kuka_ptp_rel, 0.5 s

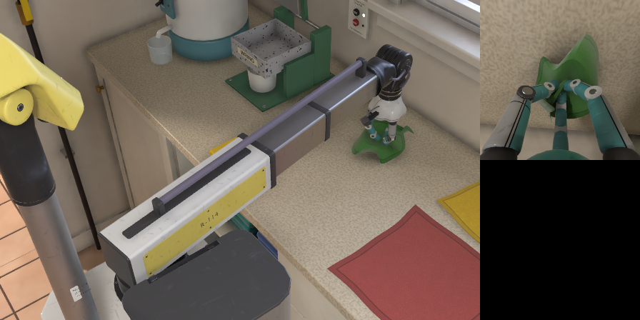R joints 80 161 161 1 -90 -59, 181 -752 945, 2 0 -100, 93 -36 2, 5, tips 0 -10 147, 9 7 147, -8 7 147. Torso joints 711. Camera -737 270 2114, 63 -39 -67, -57 -82 -6

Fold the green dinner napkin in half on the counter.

GRIP(18.3)
SET_thumb({thumb_x 0.0, thumb_y -29.0, thumb_z 3.1})
